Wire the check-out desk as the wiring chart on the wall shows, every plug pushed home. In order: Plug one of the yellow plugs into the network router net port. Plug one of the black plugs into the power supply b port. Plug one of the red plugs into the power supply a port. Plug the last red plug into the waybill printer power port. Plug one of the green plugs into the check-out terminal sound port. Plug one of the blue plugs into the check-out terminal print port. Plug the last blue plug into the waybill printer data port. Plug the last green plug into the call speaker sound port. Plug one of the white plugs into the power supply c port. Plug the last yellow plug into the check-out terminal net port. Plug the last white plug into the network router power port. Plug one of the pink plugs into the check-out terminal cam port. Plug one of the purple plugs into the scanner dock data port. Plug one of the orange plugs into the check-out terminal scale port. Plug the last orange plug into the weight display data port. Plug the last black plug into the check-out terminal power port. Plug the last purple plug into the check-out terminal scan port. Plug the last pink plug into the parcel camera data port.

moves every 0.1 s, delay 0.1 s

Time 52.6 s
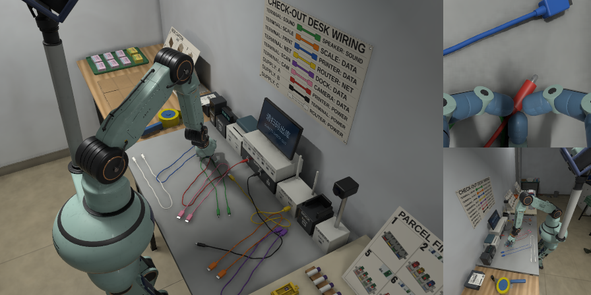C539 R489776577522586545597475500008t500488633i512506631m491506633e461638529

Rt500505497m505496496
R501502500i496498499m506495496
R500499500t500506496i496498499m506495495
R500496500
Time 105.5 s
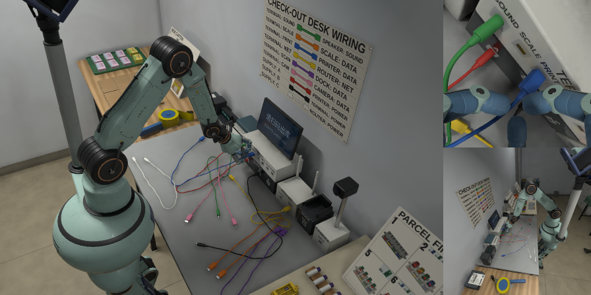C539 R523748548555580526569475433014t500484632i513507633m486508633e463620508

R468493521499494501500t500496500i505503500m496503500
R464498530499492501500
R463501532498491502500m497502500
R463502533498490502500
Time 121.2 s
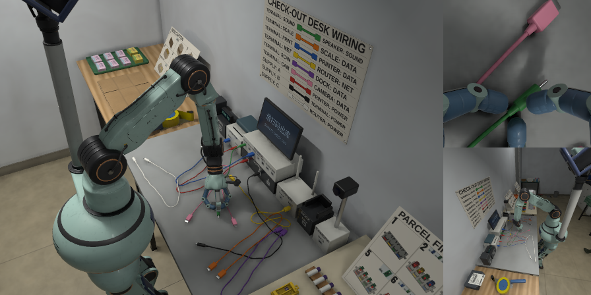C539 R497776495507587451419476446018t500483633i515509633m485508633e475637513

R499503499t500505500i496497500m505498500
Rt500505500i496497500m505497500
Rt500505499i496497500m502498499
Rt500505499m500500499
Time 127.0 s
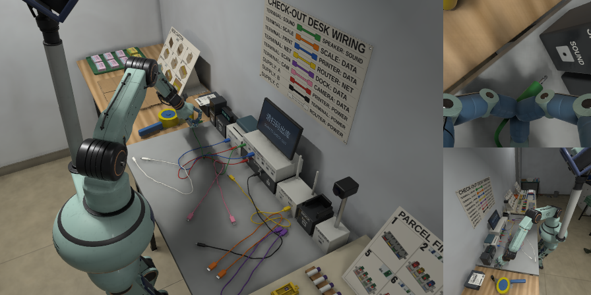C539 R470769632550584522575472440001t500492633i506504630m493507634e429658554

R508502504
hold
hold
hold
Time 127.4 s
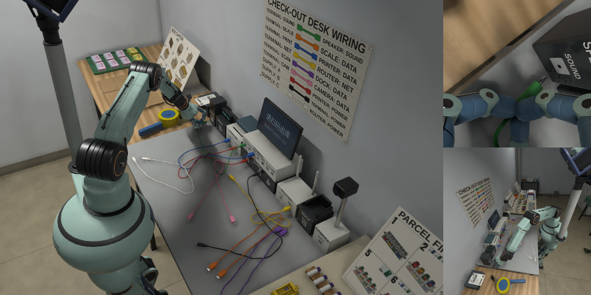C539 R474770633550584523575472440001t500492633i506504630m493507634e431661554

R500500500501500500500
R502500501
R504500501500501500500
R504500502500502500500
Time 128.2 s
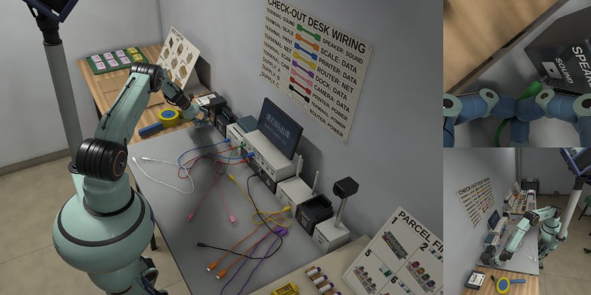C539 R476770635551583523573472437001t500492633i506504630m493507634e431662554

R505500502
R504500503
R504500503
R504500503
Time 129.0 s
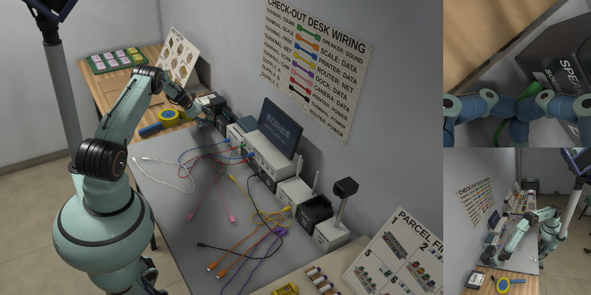C539 R480770636553582523572471437001t500492633i506504630m492507634e433665555

R506500503502500498500t500508494i495497496m510492491
R507500503502500498500
R509500504501501498500
R509501504
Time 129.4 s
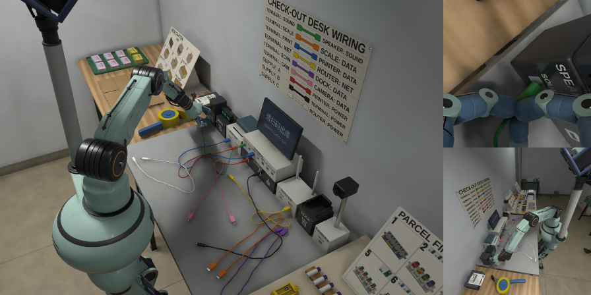C539 R481770637555579525571470437001t500492633i506504630m492506634e432666555

R508500503
R508500503
hold
R501501500
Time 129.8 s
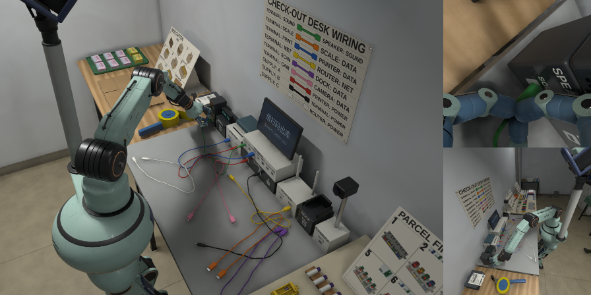C539 R482770638556579525571470436001t500491633i505503629m492506633e433667555

hold
R502501500500500500500
hold
hold
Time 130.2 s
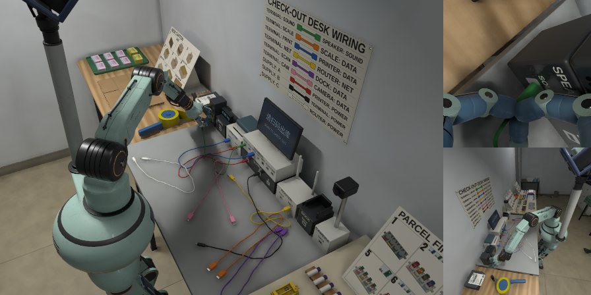C539 R482770637556579525571470436001t500491633i505503629m492507633e432666555

hold
R501500500t500508495i496497497m509493492
R500500499t500503497i500499500m504496495
R499501498t500496499i505503502m498499498
R497500498t500494500i507504503m495501499
R494499497t500494500i507504503m494501500
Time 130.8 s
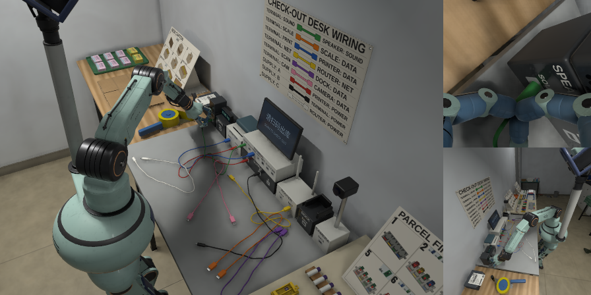C539 R481770637556579525571470436002t500490632i507503630m492506632e432666555

R493497496i505503502
R490488494500498500500i502501501m498501501
R486479491500496500500
R479475482500492501500
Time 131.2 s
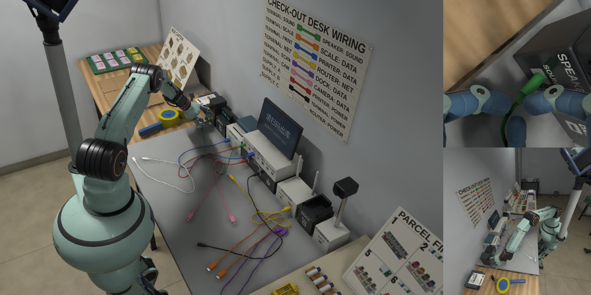C539 R478768635556579526572470437015t500485632i513508632m487507632e431661554

R473477474499487501500t500495500i504502500m496502500
R471479470499484501500
R472484470498483501500m497502500
R474489471498483502500
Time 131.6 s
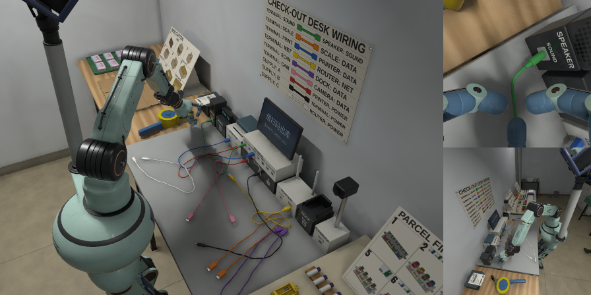C539 R467757626550579535582470451021t500481632i516509633m484509633e428641547

R475493473498483502500
R478496476498484501500
R480497477499485501500
R482498479499485501500
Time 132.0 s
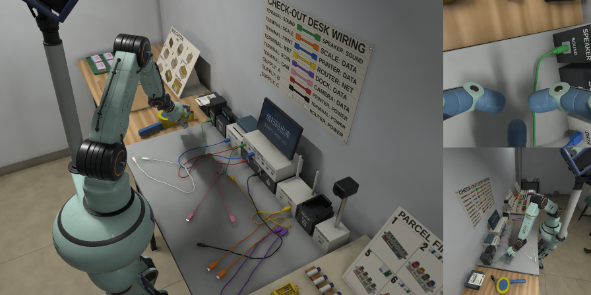C539 R455753614538581545592470474024t500480632i517510633m483510633e426629540

R482498480498485501500
R483499482498486501500
R483500482499486501500
R482499481499485501500
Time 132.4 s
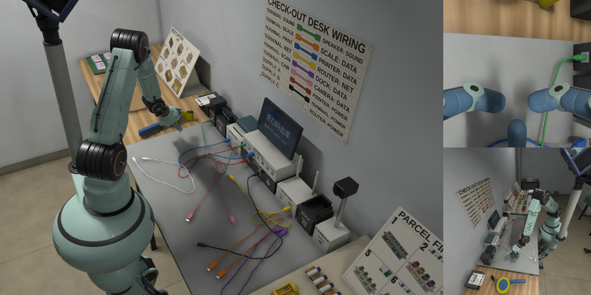C539 R447753606527582551596471496024t500480632i517510633m483510633e426623535

R482499480498485501500
R481500479498484501500
R479501478498482501500
R479501478499482500500
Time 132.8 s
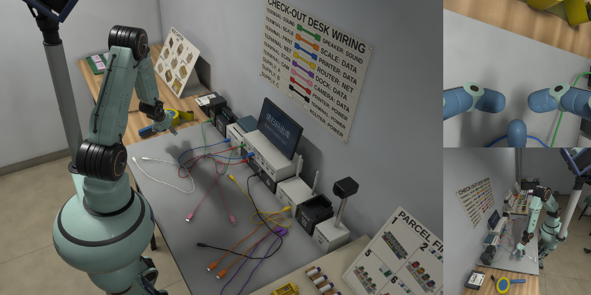C539 R438752597514583554594472519024t500480632i517510633m483510633e427619531

R479501478499482500500
R477501477498482501500
R476502476498482501500
R476504475498482500500
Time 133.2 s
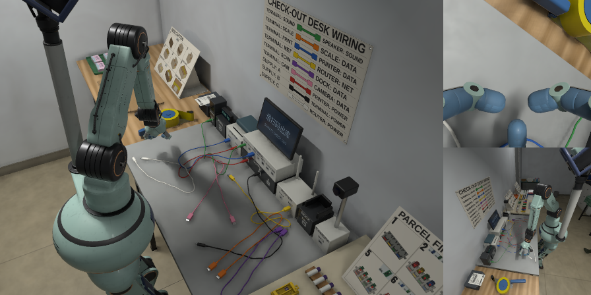C539 R428753587499584554586473544024t500480632i517510633m483510633e427616528

R475504475499481500500
R474506473499481500500
R474508472498482500500
R475510472498484500500
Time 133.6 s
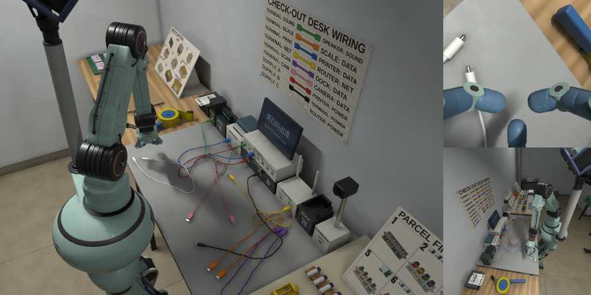C539 R417755575485585550570473567024t500480632i517510633m483510633e427616527

R477513472499486500500
R487516476499489500500
R496518480499491500500
R502517485
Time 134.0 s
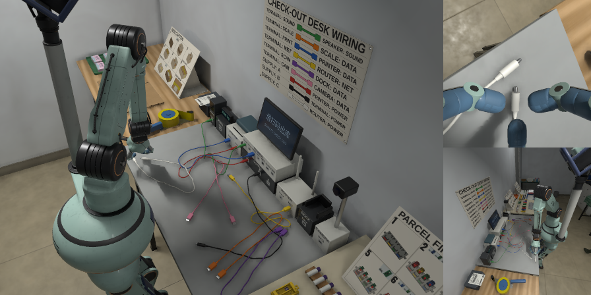C539 R407760564476586544554474580024t500480632i517510633m483510633e426619531

R504513490
R503507495500499500500
hold
hold
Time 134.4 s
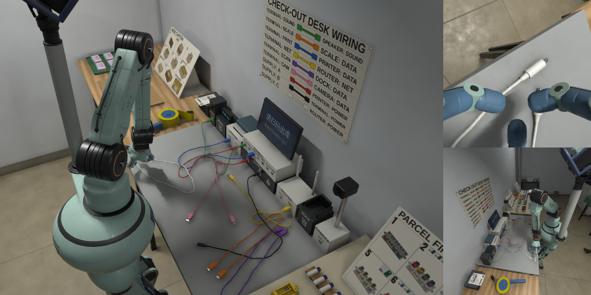C539 R408766559473587542550475583024t500480632i517510633m483510633e430625535

hold
R496504508500501500500
R491509515500502500500
R488513518499502501500
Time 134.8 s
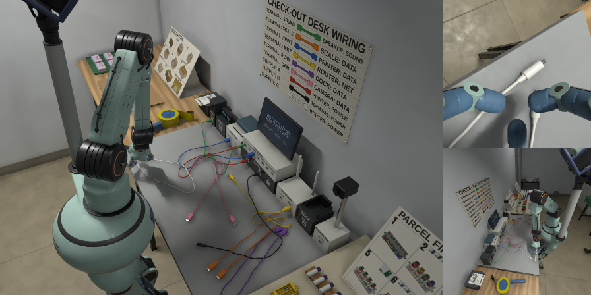C539 R407767561474587543550475583024t500480632i517510633m483510633e429625536

R489513518
R492514513500501500500
R495514509
R498511505
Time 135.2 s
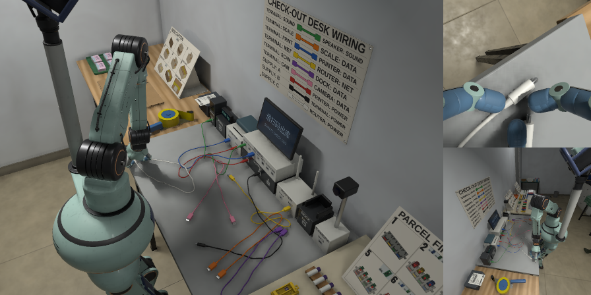C539 R403773568474587542552476582024t500480632i517510633m483510633e424631542

R499508502
R500505500
Rt500500501
hold
Rm498499501
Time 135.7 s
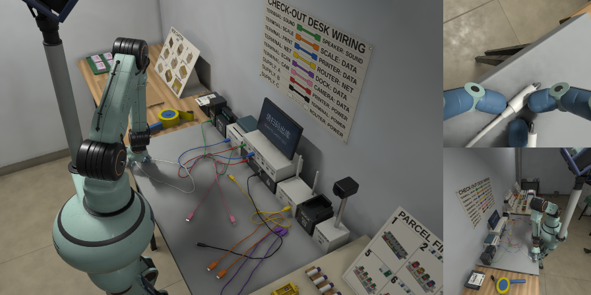C539 R402776568474587543552476582023t500481632i517510633m484511632e424635544

Rt500499502
R500502499
R500502497t500504501i495498500m502497501
R500503497m503497501
Rt500504501i495498500m503497501
R500504500t500504500i495497499m504497500
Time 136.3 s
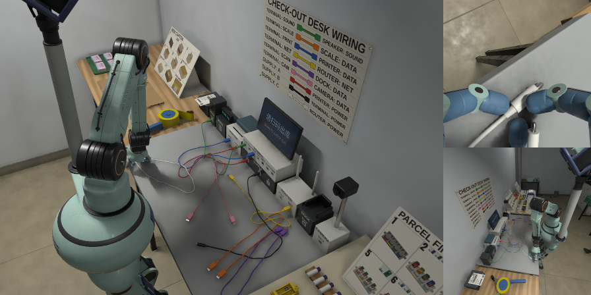C539 R402776568474587543552475582017t500484632i515509633m486509632e424635544

Rt500504500i495497500m504497500
Rt500504500m504497500
Rt500499500m504497500
Rm504497500
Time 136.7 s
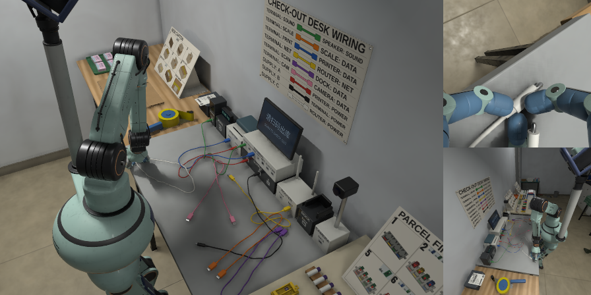C539 R402776568474586543552475582011t500488633i515508633m490506633e424635544

Rm500500499
Rt500503499i497499499m503499498
Rt500506497i493498496m506497495
Rt500508496i490496494m509495493
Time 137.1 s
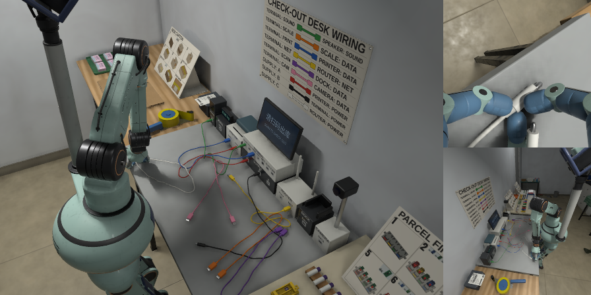C539 R402776568474586543552475582010t500487633i515507632m491505633e424635544

Rm509494493
hold
R500502500i496497499m509493493
R500500500
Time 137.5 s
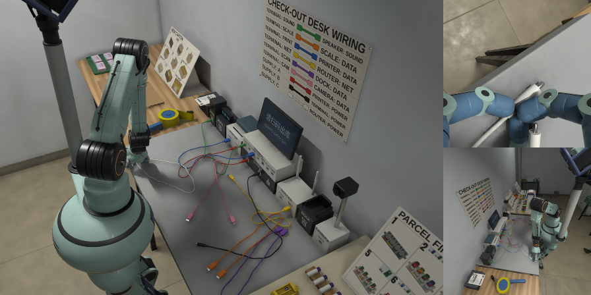C539 R402776568474587543552475582004t500489632i507505627m492507633e424635544

R500497500t500506496
R500492500t500505497i498499500m507494494
R500489500t500504498i499500501m506495495
R500487500
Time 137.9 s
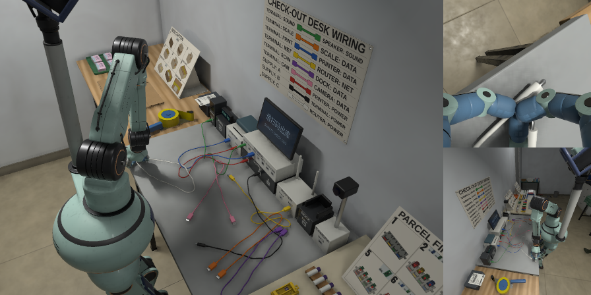C539 R402774568474587543552475582002t500490632i507503628m493506633e424633543

R500486500
R500487500t500505497m507494495
R499491499
R500495500
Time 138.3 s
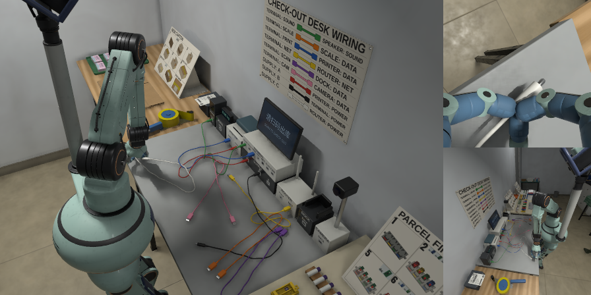C539 R402768568474587543552475582002t500490632i507503629m493506633e423628539

hold
hold
hold
R501490500500502500500
R505481500500503500500
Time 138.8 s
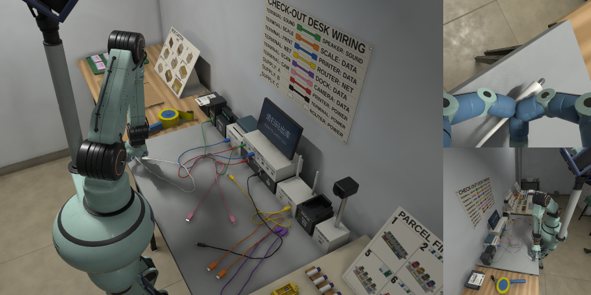C539 R402768568474587543552475582002t500490632i507503629m493506633e423626538

R518479499500505500500
R532482498500508500500
R541485498500511500500
R546488497500513500500
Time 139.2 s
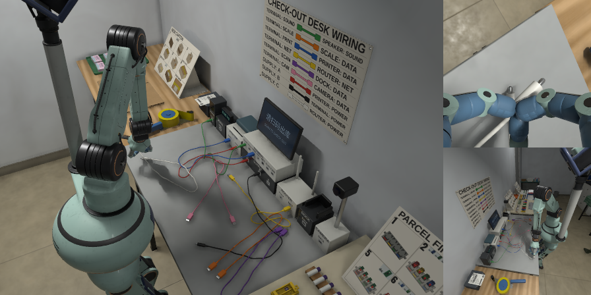C539 R410759567478586545559475577002t500490632i507503629m493506633e427618530

R549491495500514500500i497499500m508494494
R549493492500515499500t500506496i497499499m509493493
R549494489500517499500m508494493
R547495487500517500500i496499498m509493492
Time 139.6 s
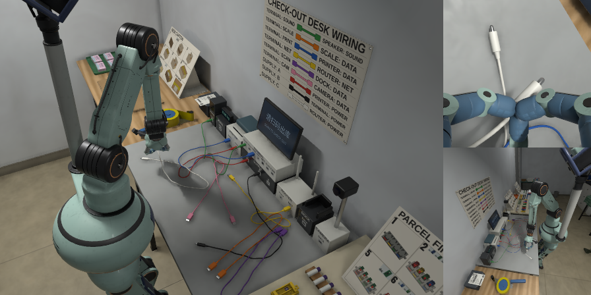C539 R432755565487586549574475563001t500490633i507503629m493506634e438614521

R546496486500517499500t500507496i496498498m510492492
R545498484500518499500t500506496i497499498m509493492
R544498483500519499500t500507496i496498498m510492492
R542498483500519499500t500508495i495498497m510492491
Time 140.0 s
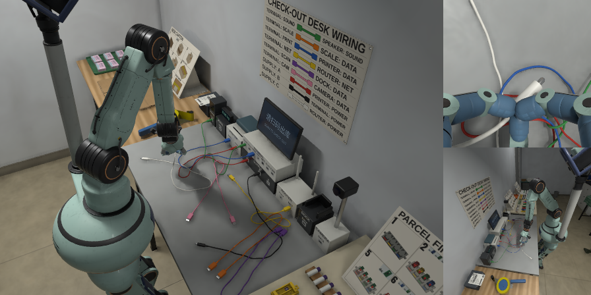C539 R453753558500586551587475542001t500490633i507503629m493506634e446613514

R541499482500518499500
R540500481500518499500m511492491
R540500480500518499500
R538500479500518499500
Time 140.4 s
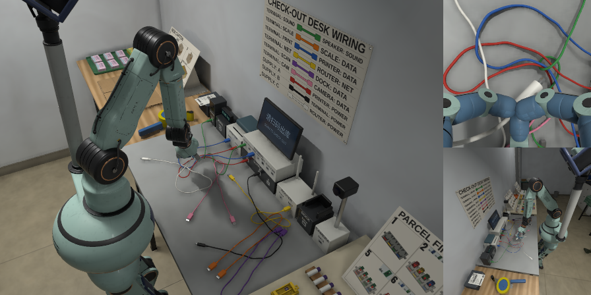C539 R472753550515586549595475516001t500491633i507503629m494506634e453613508

R536501474500518499500
R533502469500518499500
R531503466499518499500
R531504464499519499500
